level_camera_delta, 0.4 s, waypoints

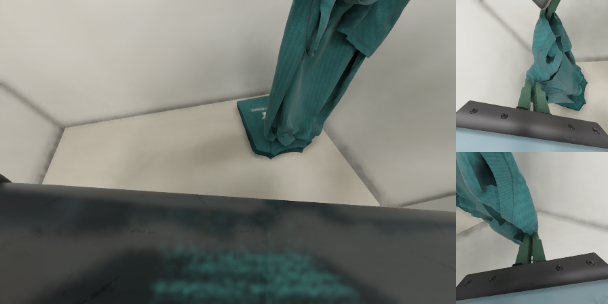R 343 12 456, 10 72 69, -20 -66 72, 5. L 167 12 405, 39 62 68, 20 66 -72, 7. Base. Camera 1374, 0 85 53, 100 0 0

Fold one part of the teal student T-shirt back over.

R496513525507502499495 L480512521505497505499 B500500500
